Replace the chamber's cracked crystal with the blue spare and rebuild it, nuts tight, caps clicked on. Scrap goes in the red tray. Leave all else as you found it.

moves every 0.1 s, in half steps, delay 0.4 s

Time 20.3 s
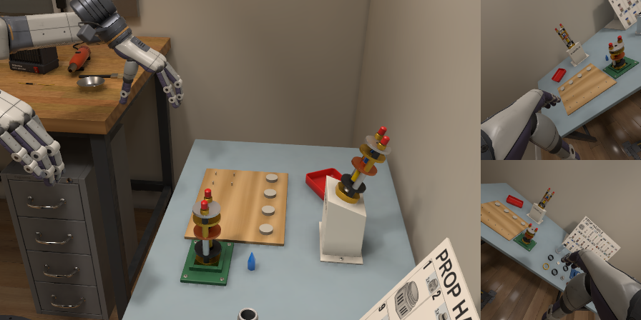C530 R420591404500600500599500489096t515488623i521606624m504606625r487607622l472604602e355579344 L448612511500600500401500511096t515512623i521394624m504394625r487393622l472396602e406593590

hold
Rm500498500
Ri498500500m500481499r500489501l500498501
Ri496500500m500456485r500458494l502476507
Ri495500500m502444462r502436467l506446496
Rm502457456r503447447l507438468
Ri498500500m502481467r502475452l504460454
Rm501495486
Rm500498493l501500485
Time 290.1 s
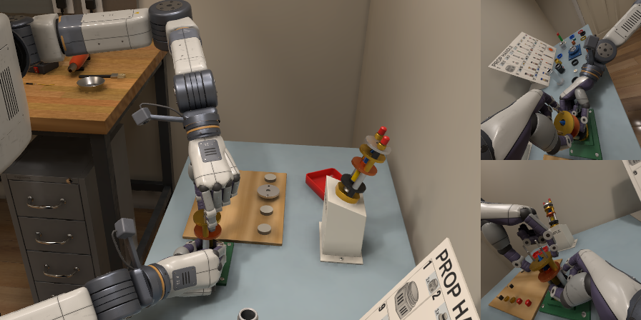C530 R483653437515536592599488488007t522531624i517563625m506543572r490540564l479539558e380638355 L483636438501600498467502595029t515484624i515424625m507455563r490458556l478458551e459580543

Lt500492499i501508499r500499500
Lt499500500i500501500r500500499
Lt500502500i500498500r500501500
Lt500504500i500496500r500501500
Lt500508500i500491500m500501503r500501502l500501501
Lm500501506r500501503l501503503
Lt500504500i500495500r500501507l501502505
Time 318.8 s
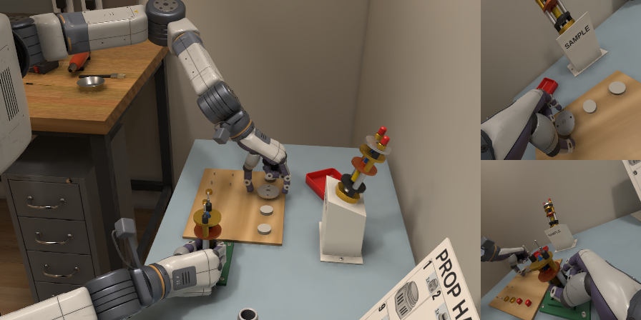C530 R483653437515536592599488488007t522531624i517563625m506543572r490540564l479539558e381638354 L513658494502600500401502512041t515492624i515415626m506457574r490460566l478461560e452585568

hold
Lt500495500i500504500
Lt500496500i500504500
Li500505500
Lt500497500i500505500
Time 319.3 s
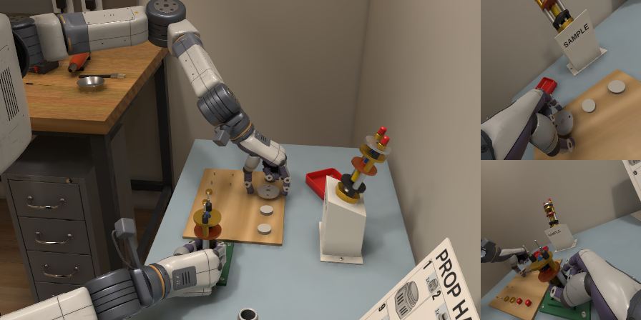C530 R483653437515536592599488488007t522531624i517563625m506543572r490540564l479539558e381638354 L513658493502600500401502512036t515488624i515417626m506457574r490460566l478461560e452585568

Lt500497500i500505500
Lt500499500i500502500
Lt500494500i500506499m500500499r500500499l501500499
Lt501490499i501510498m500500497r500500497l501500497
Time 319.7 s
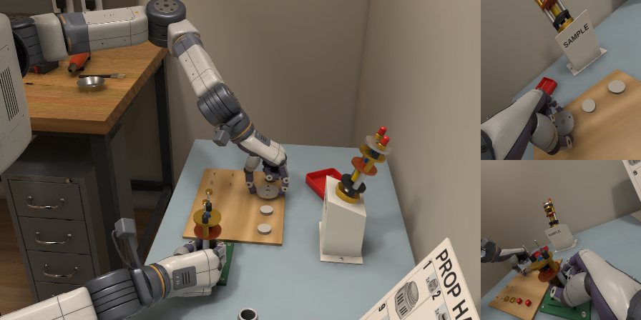C530 R483653437515536592599488488007t522531624i517563625m506543572r490540564l479539558e381638354 L513658493502600500401502512031t515485624i515422626m506457574r490460566l478461560e452585568

Lt501488498i501511498
Lt500487498i501512498m500500497r500500497
Lm500500497r500500497l501499497
Lm500500497
Lm500500497r500500497
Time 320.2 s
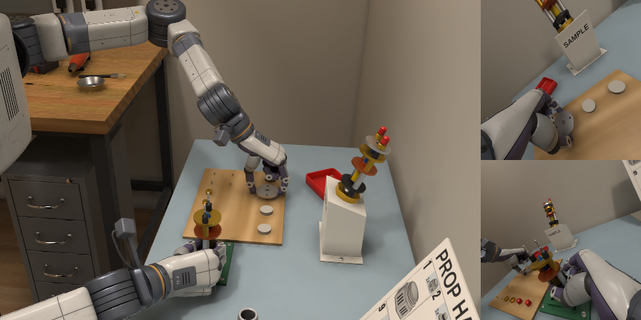C530 R483653437515536592599488488007t522531624i517563625m506543572r490540564l479539558e381638354 L513658493502600500401502512029t515484624i515424625m506457572r490460564l479461558e452585568

Lt501488498m500500497r500499497l500500498
L504500498t501485498i501514498m500500497l500500498
L504494498m500500497r500499497l500500498
L504484498i502515498m500500497l500499498
L504472500m500499498r500499498e497478504
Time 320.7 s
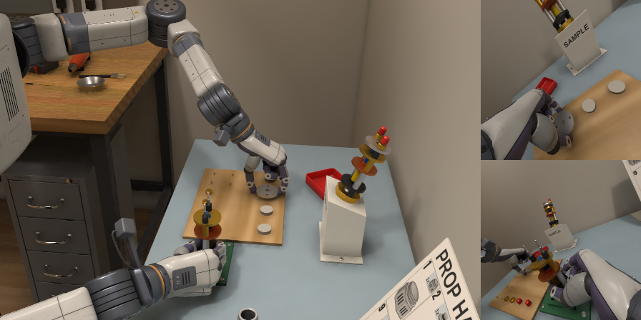C530 R483653437515536592599488488007t522531624i517563625m506543572r490540564l479539558e381638354 L513658494502600500401502512028t515484624i515424625m506457568r490460560l479460555e452585568

L504460498e498474501
L499450494m500499499r500499499l500499499e496468502
L494442483
L486432469
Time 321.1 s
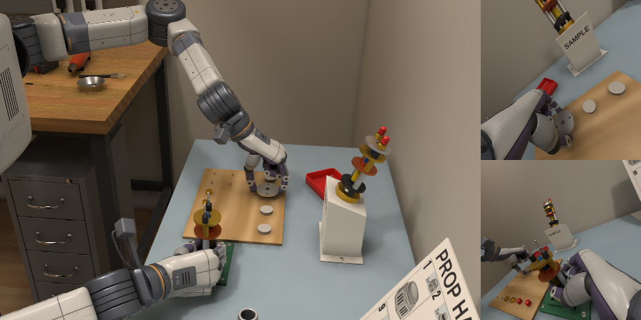C530 R483653437515536592599488488007t522531624i517563625m506543572r490540564l479539558e380638354 L513656493502600500401502512028t515484624i515424625m506456564r490459557l479460552e452583568

L477428451
L469428435
L464434424e512456449
L457442416e514458439
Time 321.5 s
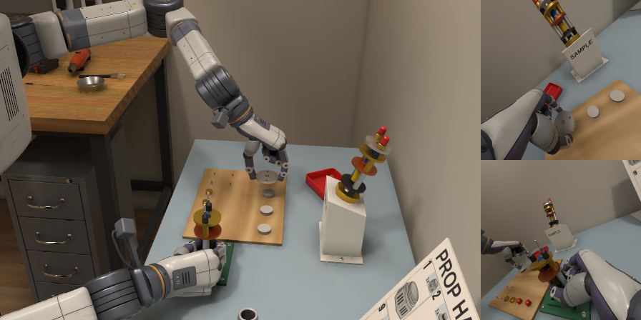C530 R483653437515536592599488488007t522531624i517563625m506543572r490540564l479539558e381638354 L512645492502600500401502511029t515484624i515424626m506455563r490458556l478459551e452577568

L456450413e513462433
L455460411e512468427
L455466406
L453470403
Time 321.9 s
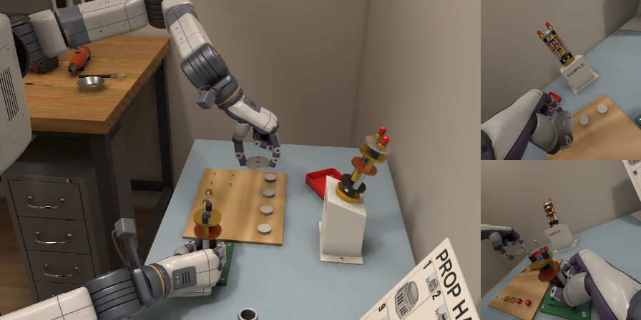C530 R483653437515536592599488488007t522531624i517563625m506543572r490540564l479539558e381638354 L506632481503600500401503512029t515484624i515424626m506455563r490458556l478459551e453571562

L454480409
L456488414
L461498423e499490427
L469508435
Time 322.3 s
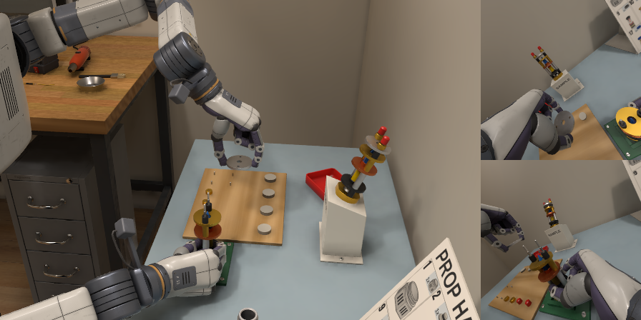C530 R483653437515536592599488488007t522531624i517563625m506543572r490540564l479539558e380638355 L495622460502600500401502511029t515484624i515424626m506455563r490458556l478459551e456563543

L478516453
L489524470
L497524486
L502520495
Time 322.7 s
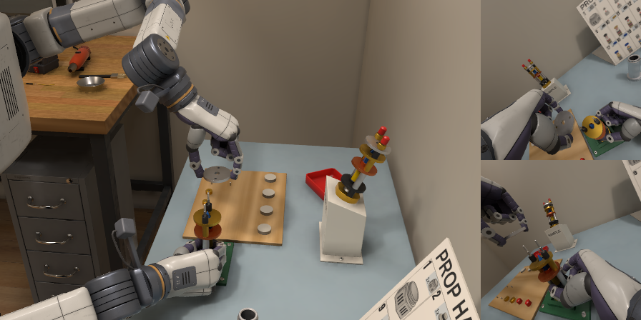C530 R483653437515536592599488488007t522531624i517563625m506543572r490540564l479539558e381638354 L485619444502600500401502511029t515484624i515424626m506455563r490458556l478459551e456561529

L504512498
L504508500t502485497r499499499
hold
L504504500
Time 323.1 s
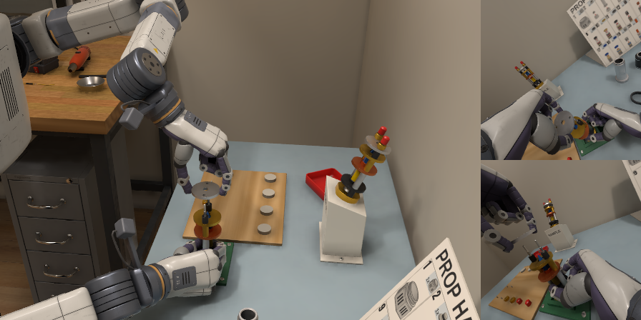C530 R483653437515536592599488488007t522531624i517563625m506543572r490540564l479539558e381638354 L483623439502600500401502511029t515484624i515424626m506455563r490458556l478459551e457564524

hold
hold
hold
L506504499
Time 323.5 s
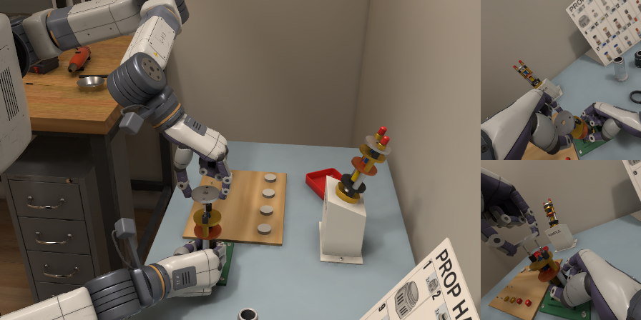C530 R483653437515536592599488488007t522531624i517563625m506543572r490540564l479539558e381638354 L483624439502600500401502512029t516483624i515424626m506455563r490457556l478458551e457564525

L508508498500502500500
L506512499
L504514500
L504514498
L504516498
L504516498
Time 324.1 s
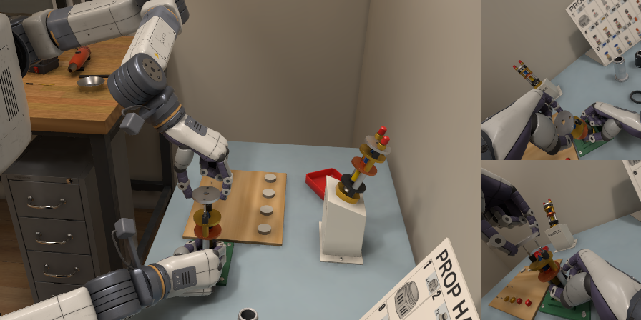C530 R483653437515536592599488488007t522531624i517563625m506543572r490540564l479539558e381638354 L483624439502600500401502512029t516483624i515424626m506455563r490457556l478458551e457564525

L504516500
L504514500
L504516500
L504514498
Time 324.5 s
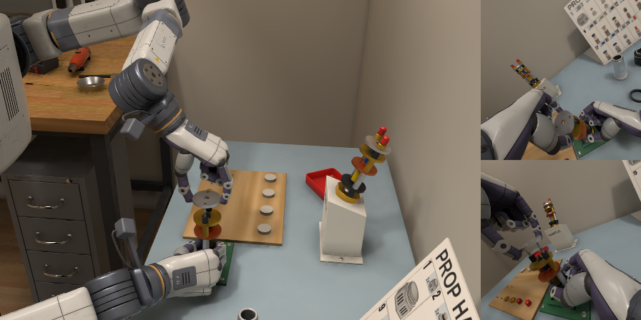C530 R483653437515536592599488488007t522531624i517563625m506543572r490540564l479539558e381638354 L483627439503600500401503512029t516483624i515424626m506455563r490457556l478458551e457566525

L504514498
L505514497
L504512500
L504508500
